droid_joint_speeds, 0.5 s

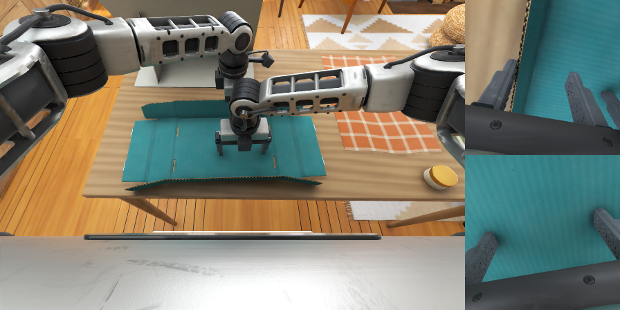R joints 68 18 -102 93 -112 73 -101, 374 -28 15, -1 0 -100, 4 -100 0, 110. L joints 75 4 -97 59 83 -77 -31, 496 -3 63, -3 0 -100, -100 -4 3, 56. Torso joints 450. Base. Head 0 63. Camera 100 0 523, 46 0 -89, 0 -100 0

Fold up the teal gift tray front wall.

[0.00, 0.00, 0.00, 0.00, 0.00, 0.00, 0.00, 0.00, -0.01, -0.01, 0.02, -0.11, 0.03, -0.02, -0.12, 0.05, 0.000, 0.000, 0.000, 0.000, 0.00, 0.00]
